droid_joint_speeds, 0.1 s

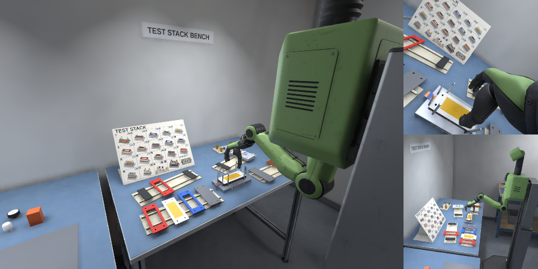R joints -1 0 118 -79 1, 469 -156 123, 3 0 -100, 100 -1 3, 69, tips 15 5 125, 24 88 126, 7 89 126, -10 40 66. Torso joints 829. Base. Camera -146 434 559, 79 -52 -32, -54 -84 1

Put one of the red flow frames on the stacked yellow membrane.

[0.00, 0.00, 0.00, 0.00, 0.00, 0.29, 0.000, 0.000, 0.000, 0.000, 0.000, 0.000, 0.000, 0.000, 0.000, 0.000, 0.000, 0.000, 0.000, 0.000, 0.000, 0.00]
